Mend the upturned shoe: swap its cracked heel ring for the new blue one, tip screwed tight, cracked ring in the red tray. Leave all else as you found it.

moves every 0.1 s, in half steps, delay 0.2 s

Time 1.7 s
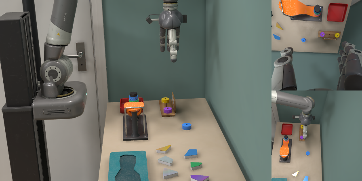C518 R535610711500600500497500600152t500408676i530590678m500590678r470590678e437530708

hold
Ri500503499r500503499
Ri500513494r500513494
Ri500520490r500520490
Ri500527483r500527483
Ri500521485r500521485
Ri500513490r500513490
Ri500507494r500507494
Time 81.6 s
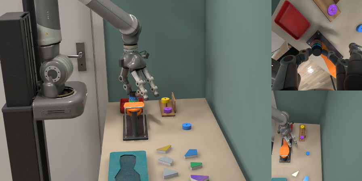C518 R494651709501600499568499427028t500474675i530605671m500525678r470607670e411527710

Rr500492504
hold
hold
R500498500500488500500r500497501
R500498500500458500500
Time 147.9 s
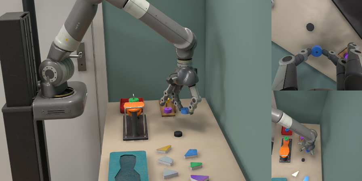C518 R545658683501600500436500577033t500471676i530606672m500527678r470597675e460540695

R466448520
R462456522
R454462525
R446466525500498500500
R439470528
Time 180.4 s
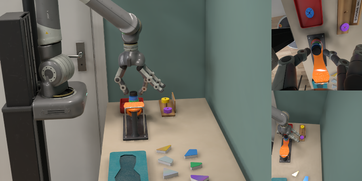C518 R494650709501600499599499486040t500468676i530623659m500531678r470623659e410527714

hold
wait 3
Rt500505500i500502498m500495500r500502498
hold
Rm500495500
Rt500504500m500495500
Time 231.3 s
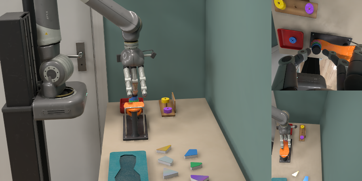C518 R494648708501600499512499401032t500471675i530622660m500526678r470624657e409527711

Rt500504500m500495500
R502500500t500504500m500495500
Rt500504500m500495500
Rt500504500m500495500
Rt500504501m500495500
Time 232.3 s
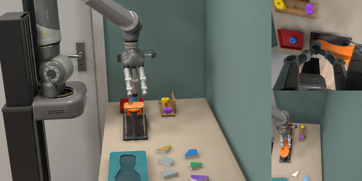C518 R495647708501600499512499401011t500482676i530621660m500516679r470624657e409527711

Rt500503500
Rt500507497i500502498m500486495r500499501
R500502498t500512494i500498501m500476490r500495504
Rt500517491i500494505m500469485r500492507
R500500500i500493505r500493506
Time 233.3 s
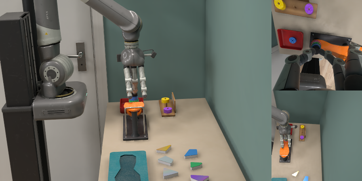C518 R495647708501600499512499401009t500484676i530609670m500516679r470610668e409527711

hold
Ri500498501r500496502
Ri500494503r500497501
hold
Ri500494503r500497501
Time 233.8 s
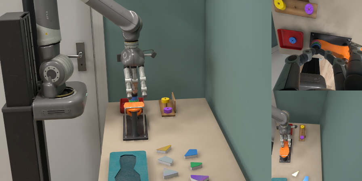C518 R495647708501600499512499401009t500484676i530606671m500516679r470601674e409527711

Rt500517492m500471486r500497501
Rt500507495i500505497m500483491r500506497
Rt500491499i500516490m500504497r500519489
Rt500481500i500519488m500518499r500520487
Rt500479501i500516489m500521500r500514490
Rt500486500i500510492m500515501
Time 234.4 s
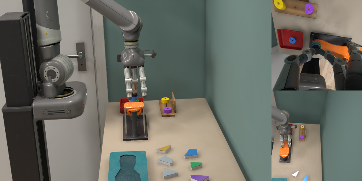C518 R495647708501600499512499401013t500481675i530611668m500516677r470612668e409527711

Ri500505495r500505495
Rt500498500m500501500r500505496
Ri500503497r500505496
Ri500503497r500505496
Ri500503497r500504496
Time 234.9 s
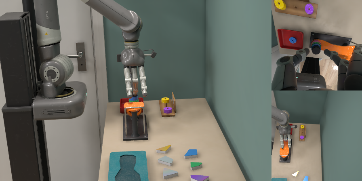C518 R495647708501600499512499401048t500463676i530621661m500535678r470619662e409527711

Ri500503497
Ri500503497r500502498
Ri500503497r500504496
hold
Ri500503497
Ri500503497
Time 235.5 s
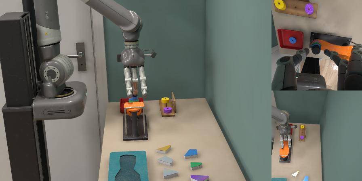C518 R495647708501600499512499401048t500463676i530618663m500535678r470622660e409527711

R500500500500494500500i500503497
R500500500500470500500
R500500500500442500500i500505496
R500500500500422500500
R500500498500410500500i500506495
R502500500498404500500i500505496
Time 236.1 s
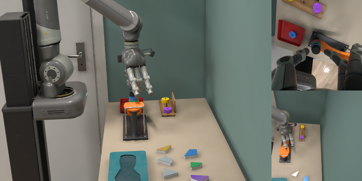C518 R495647708501600500549499413048t500463676i530619662m500535678r470622660e409527711

R502498500498402500500i500505496
R500498500500402500500
R498500500500404500500
R500502500498404500500i500502498
R500500500498404500500
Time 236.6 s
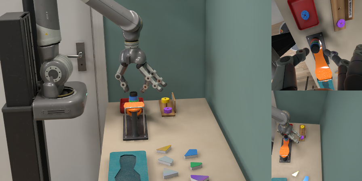C518 R495647708501600500599499487048t500463676i530623659m500535678r470622660e409527709

R500500500500404500500
R498500498500404500500
R500500498498404500500
R500500500498404500500
R500500500498404500500
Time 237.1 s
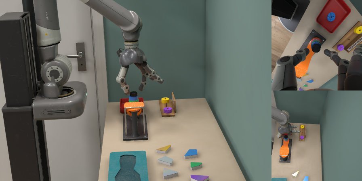C518 R495647709502600500570499572048t500463676i530623659m500535678r470622660e409527708

R500500500500404500500
R500500500500408500500
R500500500498420500500
R500500500498438500500
R498502500500462500500
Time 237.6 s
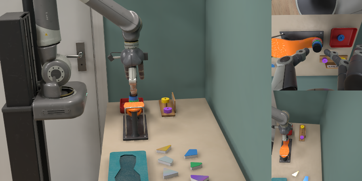C518 R494647709501600501496499600048t500463676i530623659m500535678r470622660e409527707

R496506500500478500500
R496506502500480500500
R496506502500478500500
R498506502500476500500
R498504500500474502500
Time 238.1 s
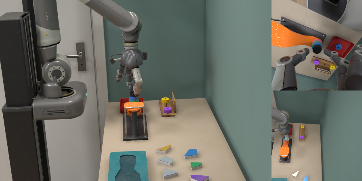C518 R493649709501600501462500592048t500463676i530623659m500535678r470622660e409527707

R498506500500474502500
R498508500500474500500
R500508500500474500500
R500506500500478500500
R500506498500482500500
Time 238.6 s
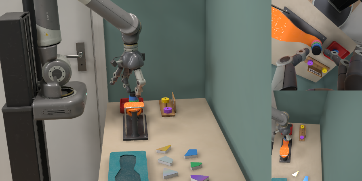C518 R493650709500600501440499580048t500463676i530623659m500535678r470622660e411527706

R500504498500488500500
R500502500500494500500
hold
hold
Rt500503500i500502498m500497500r500503497
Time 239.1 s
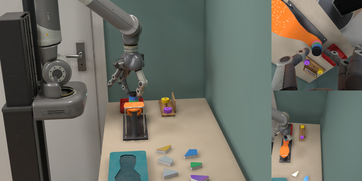C518 R493651709500600501432499573048t500463676i530623659m500535678r470622660e411527706

Rt500505500m500495500
Rt500505500m500495500
Rt500505500m500495500
Rt500505500m500495500
Rt500505500m500495500
Rt500505500m500495500
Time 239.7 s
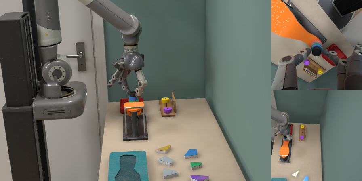C518 R493651709500600501432499573035t500470676i530622659m500528678r470621660e411527706

Rt500502500m500495500
Rm500498499
Rt500505499i500501499m500494498r500502498
Rt500508497i500497503m500489496r500498502
Rt500509497i500493506m500487496r500494505
Rt500509497i500491507m500487496r500493506
Ri500491506m500487496r500492506
Ri500494505r500494504
Ri500494504r500495503
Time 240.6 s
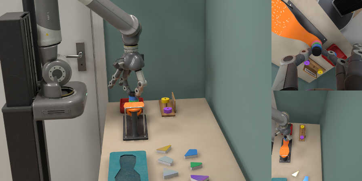C518 R493651709500600501432499573027t500473676i530616665m500524678r470615665e411527706

Ri500492505r500496502
Ri500494504r500495503
Ri500496502r500494504
R500498500500504500500i500498501r500494503
R500498500500526500500
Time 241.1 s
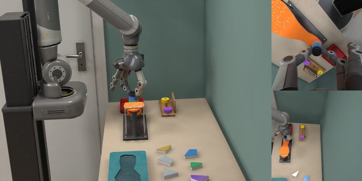C518 R493651709500600501432499573027t500473676i530604673m500524678r470605671e411527706

R500498500500552500500i500498501
R500498500500566500500r500496501
R500498500500568500500
R500498500500568500500i500498501r500495502
R500498502500566500500
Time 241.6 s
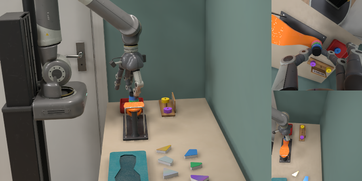C518 R493651709500600501460499592027t500473676i530601674m500524678r470599674e411527707

R500498502500566500500
R500498502500568500500
R500498502500568500500
R500498500500568500500
R500500500502568500500
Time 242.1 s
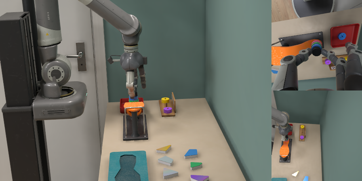C518 R493651709501600500530500595027t500473676i530599675m500524678r470594676e411527708

R500500500502566500500
R498498500500566500500
R498498500500568500500
R498500500500568500500
R500500500500568500500
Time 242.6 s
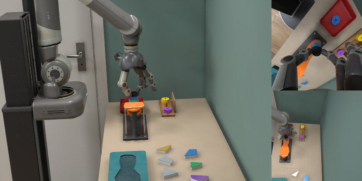C518 R494651709501600500581499558027t500473676i530599675m500524678r470594676e411527708

R500498500500568502500
R498496500500566500500
R498498502500566500500
R498498502500568500500
R498498502500568500500
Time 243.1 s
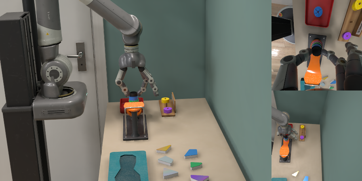C518 R494651709500600499600499497028t500473676i530599675m500524678r470594676e411527709

R498498500500564500500
R498498500500542500500
hold
hold
Rt500506498i500499500m500489496
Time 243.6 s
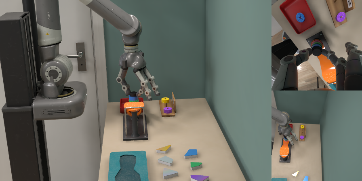C518 R494651709500600499585500448027t500474676i530599675m500525678r470594676e411527709

Rt500502500m500496499
Rt500499500i500501500m500501500
Rt500498500m500502500
Rt500497500m500502500
Rt500495500m500503500
Rt500493500i500511493m500506500r500514493
Ri500517489r500520489
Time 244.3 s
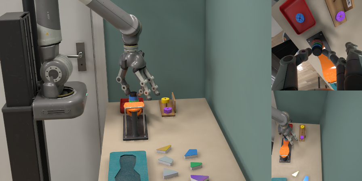C518 R494651709500600499586500448033t500472676i530600675m500528679r470594676e411527709

Ri500517488m500503500r500520488
Ri500511492r500515489
Ri500508493r500511491
Ri500509492
Ri500505496r500504497
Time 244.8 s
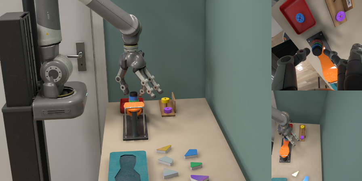C518 R494651709500600499586500448045t500465676i530617663m500533679r470618662e411527709

Ri500505496r500502498
Ri500503497r500501499
R500500500500496500500
R500500500500464500500i500502498
R500500500500424500500i500504497
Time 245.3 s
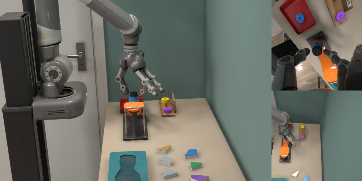C518 R494651709500600499586500449045t500465676i530623659m500533679r470624657e411527709

R500502500500406500500
R500502500500402500500i500502498
R500500500500402500500
R500498500500402500500
R500498500500404500500
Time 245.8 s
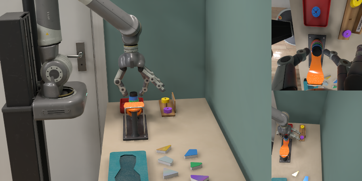C518 R494651709501600500599499512045t500465676i530625657m500533679r470624657e411527709

R500498498500404500500
R500500500500404500500
R500500500500404500500
R500500500500402500500
R500500500500404500500
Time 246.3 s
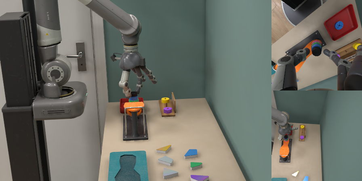C518 R493651709501600500541499591045t500465676i530625656m500533679r470624657e411527707

R500500500500404500500
R502500500500404500500
R502500498500402500500
R502500498500402500500
R500500500500412500500
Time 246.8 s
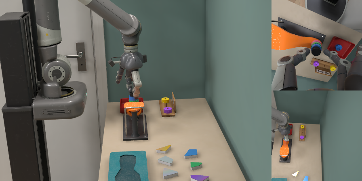C518 R493651709500600501451499587045t500465676i530625656m500533679r470624657e411527706

R500500500500450500500
R500500500500484500500
hold
hold
Rt500505500m500494499
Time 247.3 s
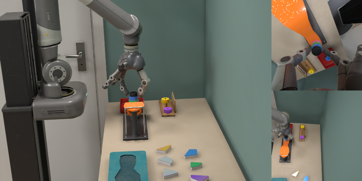C518 R493651709500600501414499551045t500465676i530625656m500533679r470624657e412527706

R502502498
Rt500505500m500494500
Rt500505500m500495500
Rt500505500m500495500
Rt500505500m500499500
Rt500501500
